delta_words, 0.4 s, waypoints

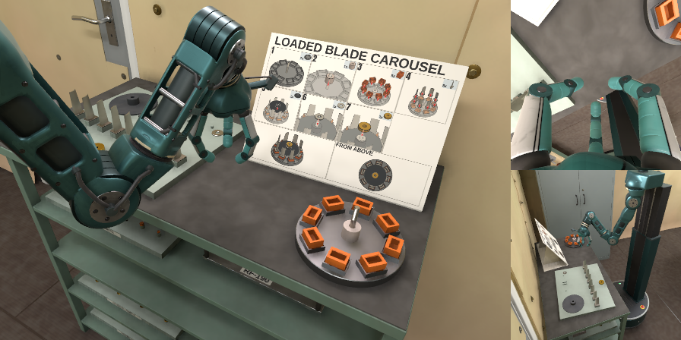R -40 389 585, 2 100 2, -4 2 -100, 45, tips 0 -31 152, 27 15 152, -27 15 152. Base. Camera 523, 2 59 80, 100 -4 0

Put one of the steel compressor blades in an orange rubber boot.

R left 122 away 113 tipnear 1 ccw 11 tipleft 1 open 1t500500500i500500500m500501500 B500500500
